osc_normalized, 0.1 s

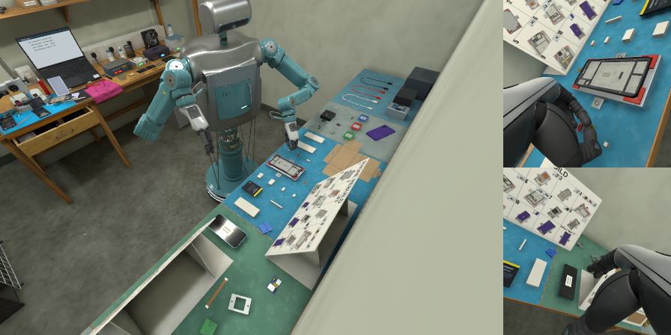R 488 -288 299, 0 0 -100, 100 0 0, 96, tips 15 -12 123, 21 106 124, 4 106 125. L 459 147 39, -1 0 -100, -99 15 1, 0, tips 17 -35 107, 19 -54 108, 6 -44 70. Base. Camera 1135 -442 846, -60 32 -73, 49 87 -2

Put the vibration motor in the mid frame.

[0.000, 0.000, 0.000, 0.000, 0.000, 0.000, -1.00, 0.000, 0.000, 0.000, 0.000, 0.000, 0.000, 0.000, 0.000, 0.000, 0.099, -0.040, 0.005, 0.000, 0.000, 0.000, 1.00, 0.000, 0.000, 0.000, 0.000, 0.000, 0.000, 0.000, 0.000, 0.000, 0.000, 0.000, 0.000]
